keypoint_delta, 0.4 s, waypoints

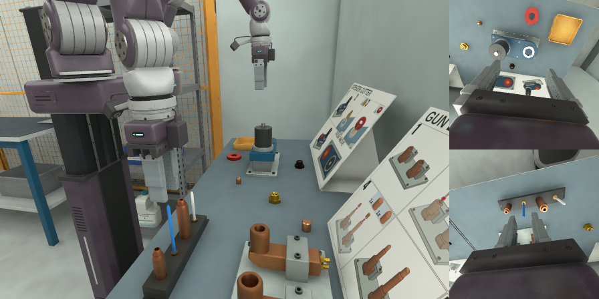R -111 191 378, 0 100 0, 25 0 97, 32. L 124 68 889, 1 100 0, 25 0 97, 94. Base. Camera 350, -1 32 95, 100 5 0

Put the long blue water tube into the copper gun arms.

R503554497 L500499500 B500500500
